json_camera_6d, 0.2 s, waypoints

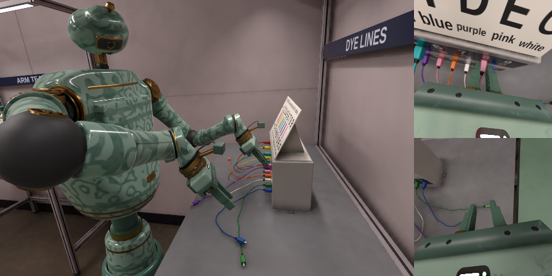R 56 163 575, 67 71 23, 3 29 -96, 30. L 240 101 905, 65 76 7, -24 30 -92, 13. Base. Camera 528, -8 -96 -28
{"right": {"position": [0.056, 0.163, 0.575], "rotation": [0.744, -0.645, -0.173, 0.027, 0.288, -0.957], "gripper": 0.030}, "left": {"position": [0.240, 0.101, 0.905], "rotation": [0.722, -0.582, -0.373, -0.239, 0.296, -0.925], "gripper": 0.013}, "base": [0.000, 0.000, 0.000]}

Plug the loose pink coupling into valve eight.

{"right": {"position": [0.056, 0.163, 0.576], "rotation": [0.745, -0.646, -0.168, 0.027, 0.280, -0.959], "gripper": 0.030}, "left": {"position": [0.240, 0.101, 0.905], "rotation": [0.714, -0.593, -0.372, -0.236, 0.295, -0.926], "gripper": 0.030}, "base": [0.000, 0.000, 0.000]}
